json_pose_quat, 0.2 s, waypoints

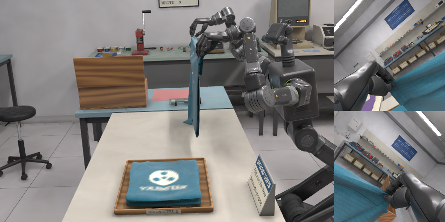R 506 -313 475, 56 0 -83, 83 0 56, 0, tips 16 37 125, 21 51 126, 5 53 126, -12 47 122, -27 49 109. L 506 303 474, 56 0 -83, -83 0 -56, 0, tips 15 -38 125, 22 -52 126, 5 -50 126, -13 -47 122, -28 -49 109. Base. Camera 613 2078 783, 3 -95 -30, -100 -1 -4
{"right": {"position": [0.506, -0.313, 0.475], "rotation": [0.208, 0.675, 0.677, 0.207], "gripper": 0.000, "thumb": [0.016, 0.037, 0.125], "index": [0.021, 0.051, 0.126], "middle": [0.005, 0.053, 0.126], "ring": [-0.012, 0.047, 0.122], "little": [-0.027, 0.049, 0.109]}, "left": {"position": [0.506, 0.303, 0.474], "rotation": [0.207, -0.677, 0.675, -0.207], "gripper": 0.000, "thumb": [0.015, -0.038, 0.125], "index": [0.022, -0.052, 0.126], "middle": [0.005, -0.050, 0.126], "ring": [-0.013, -0.047, 0.122], "little": [-0.028, -0.049, 0.109]}, "base": [0.000, 0.000, 0.000]}

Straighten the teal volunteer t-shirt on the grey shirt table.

{"right": {"position": [0.506, -0.314, 0.503], "rotation": [0.222, 0.671, 0.673, 0.219], "thumb": [0.020, 0.073, 0.106], "index": [0.019, 0.030, 0.116], "middle": [0.005, 0.041, 0.120]}, "left": {"position": [0.506, 0.303, 0.502], "rotation": [0.219, -0.673, 0.671, -0.221], "thumb": [0.020, -0.076, 0.106], "index": [0.018, -0.028, 0.115], "middle": [0.005, -0.040, 0.119], "ring": [-0.012, -0.047, 0.121]}}
